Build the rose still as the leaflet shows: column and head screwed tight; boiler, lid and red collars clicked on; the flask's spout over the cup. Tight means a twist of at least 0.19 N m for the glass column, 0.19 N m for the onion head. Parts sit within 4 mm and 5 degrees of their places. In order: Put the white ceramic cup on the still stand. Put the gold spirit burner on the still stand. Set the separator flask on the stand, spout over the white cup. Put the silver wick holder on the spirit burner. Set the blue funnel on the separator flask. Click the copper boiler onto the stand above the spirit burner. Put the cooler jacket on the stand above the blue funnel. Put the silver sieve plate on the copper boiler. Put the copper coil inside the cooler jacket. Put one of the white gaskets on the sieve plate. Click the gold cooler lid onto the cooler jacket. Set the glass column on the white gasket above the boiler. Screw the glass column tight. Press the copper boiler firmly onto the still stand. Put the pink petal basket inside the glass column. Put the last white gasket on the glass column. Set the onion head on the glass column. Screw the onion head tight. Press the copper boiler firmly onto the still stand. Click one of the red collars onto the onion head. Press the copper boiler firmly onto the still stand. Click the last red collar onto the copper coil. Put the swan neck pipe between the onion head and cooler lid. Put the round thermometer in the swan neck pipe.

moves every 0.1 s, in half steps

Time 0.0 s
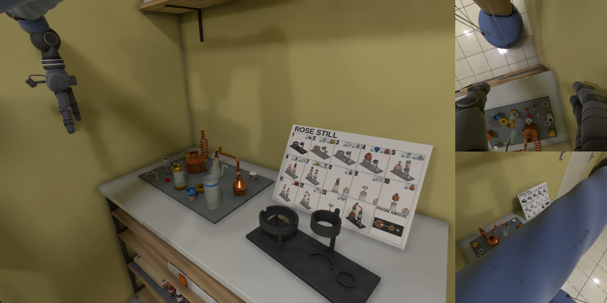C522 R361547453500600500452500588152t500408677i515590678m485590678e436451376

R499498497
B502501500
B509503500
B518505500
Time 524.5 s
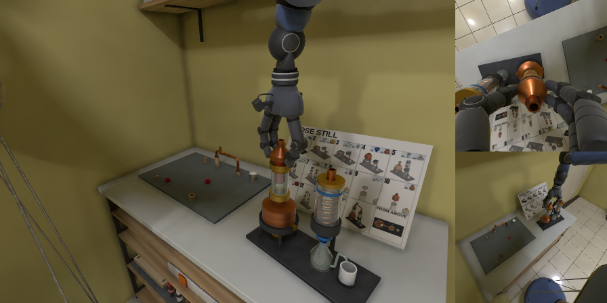C522 R533561391500600504459496591048t500464676i515535678m485535678e532450284

R497498501500506500500
R497496501500508500500
hold
hold
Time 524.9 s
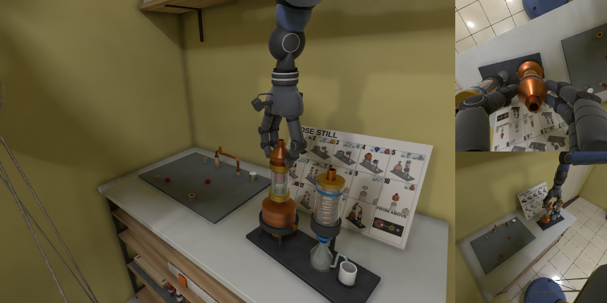C522 R533561391500600504462496592048t500464676i515535678m485535678e532450284

hold
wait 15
R497498501500500500500
R497498501500498500500
R497496501500496500500
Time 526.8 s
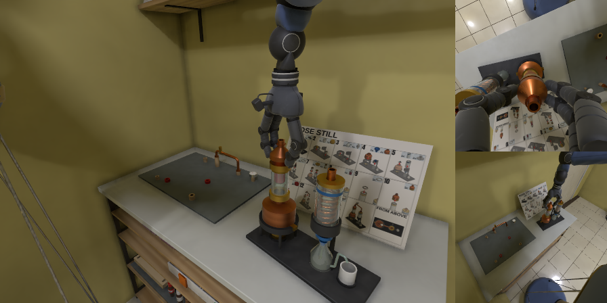C522 R533561391499600504461496592048t500464676i515535678m485535678e532450284

R497496501500496500500
hold
R496494498
R496492498
R497490501
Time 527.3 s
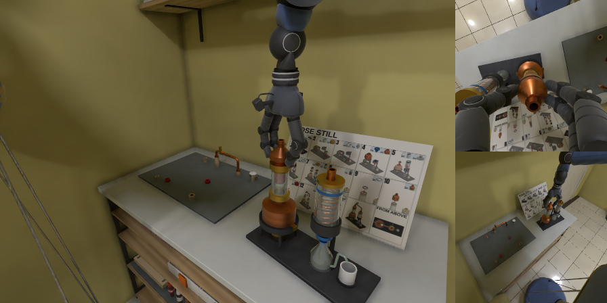C522 R533561391499600504459496591048t500464676i515535678m485535678e532450284

R497488501
R497486501
R496484498
R495484497e501484498
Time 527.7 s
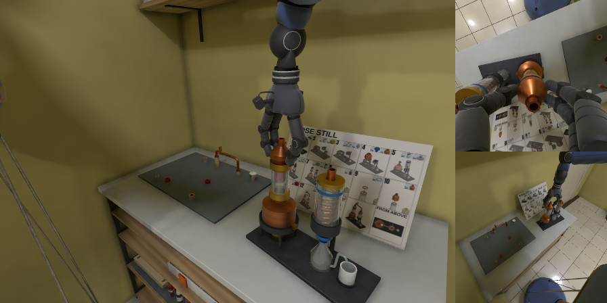C522 R533560391499600504459496591048t500464676i515535678m485535678e532450284

R496482500e502480501
R497482501t500517496i500485496m500485496e502482501
R496478500500498500500
R496476500
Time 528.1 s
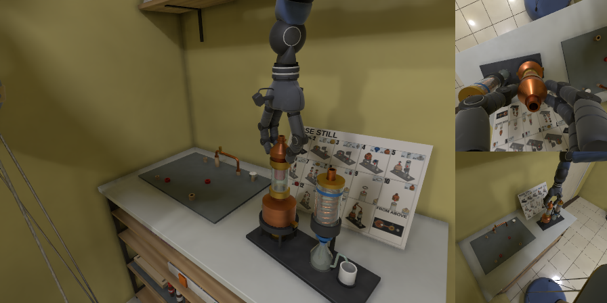C522 R533557391499600504458496591048t500464677i515535678m485535678e533446284

R496476500
R496480500e501488503
R497480501e502482501
R497482501e502482501
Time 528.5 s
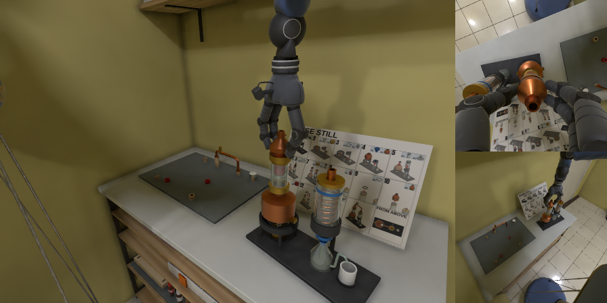C522 R533554391499600504458496591048t500464677i515535678m485534678e533444284

R498486499e500492500
Re499496497
R496492500
hold
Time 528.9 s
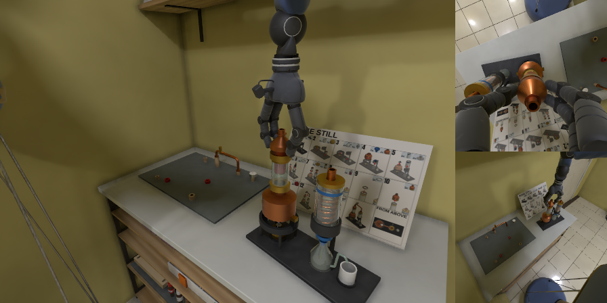C522 R533554391499600504458496591048t500464677i515535678m485534678e533443284

hold
hold
R496494498
R499496497
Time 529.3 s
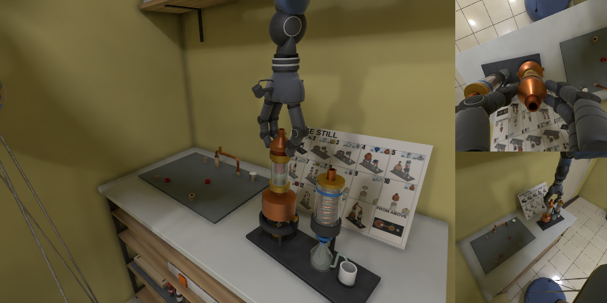C522 R533553391499600504458496591048t500464677i515535678m485534678e533443284

R500500496500498500500
R499502497
R499504497501498498500
R498502499
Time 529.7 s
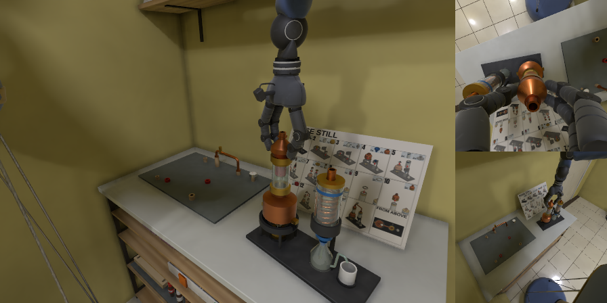C522 R534556390500600504457496590048t500464677i515535678m485534678e533443284

R498500499
R497498501
R497498501
R496498500
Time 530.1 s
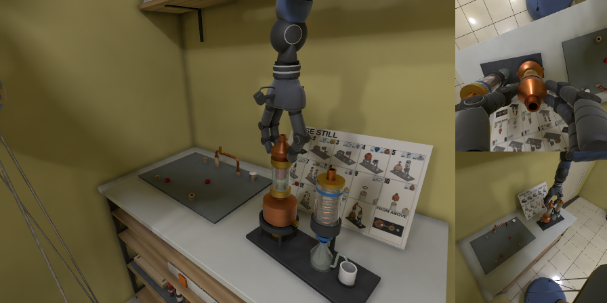C522 R534557391500600504457496590048t500464677i515535678m485534678e533444284

R496498500
R496498500
hold
R496496500
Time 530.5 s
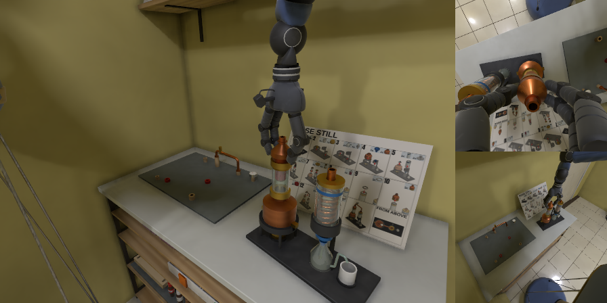C522 R534558390500600504457496590048t500464677i515535678m485534678e533444284

R496496500
R496498500
R497498501
hold
